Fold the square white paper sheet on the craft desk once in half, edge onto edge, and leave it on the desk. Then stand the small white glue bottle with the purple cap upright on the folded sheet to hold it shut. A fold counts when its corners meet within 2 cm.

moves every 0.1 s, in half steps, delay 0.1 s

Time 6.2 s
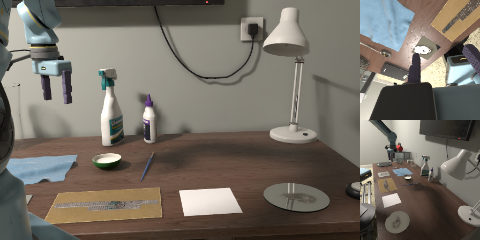C514 R418543475500600500578500438072e434445411

hold
R508502497500498500500
R521508493500496500500
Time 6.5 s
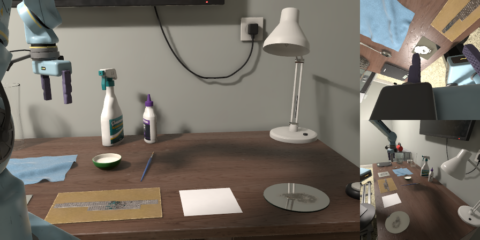C514 R418544475500600500578500438072e434445411

R541516485500490500500
R564522477500486500500
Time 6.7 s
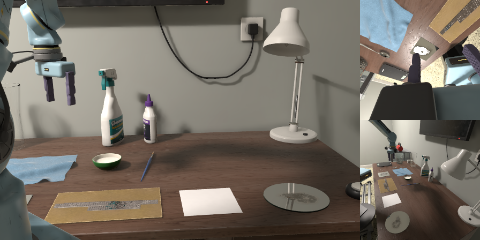C514 R421545474500600500580500440072e435445410

R582528469500482500500
R590532466500480500500
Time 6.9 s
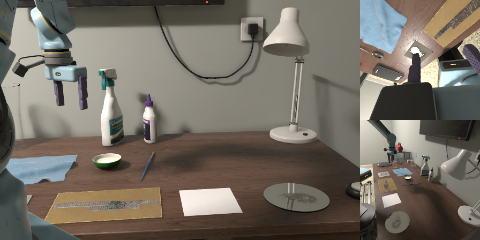C514 R432548470500600500584500446072e440445409

R592534465500478500500
R594534465500478500500
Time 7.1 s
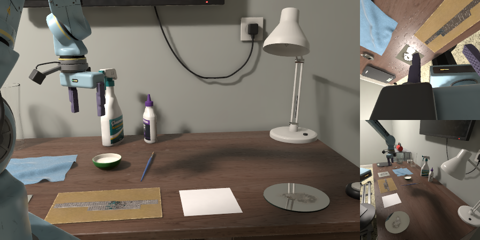C514 R439551467500600500588500452072e443445408

R594534465500480500500
R592532465500480500500
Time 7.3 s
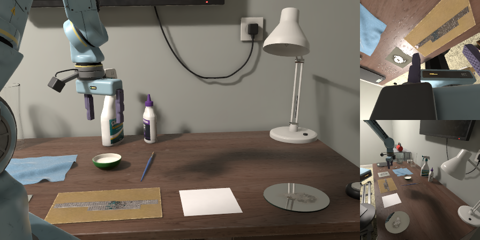C514 R452556463499600500592501461072e451446407

R592532465500480500500
R594534465500480500500
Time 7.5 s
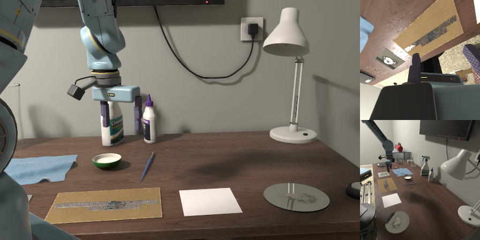C514 R459558460499600500594501466072e454446406

R594536467500480500500
R592536467500478500500
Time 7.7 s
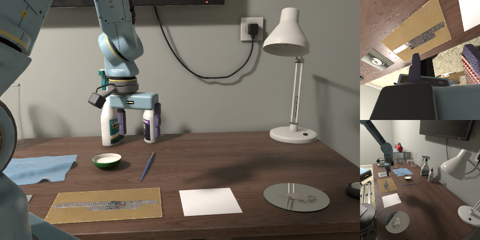C514 R470562456499600500597501474072e461448406

R588538467500478500500
R582544469500480500500
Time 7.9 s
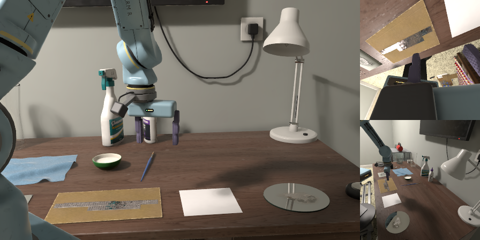C514 R482567452499600500599501484072e471451404

R577552473500482500500
R574560474500480500500
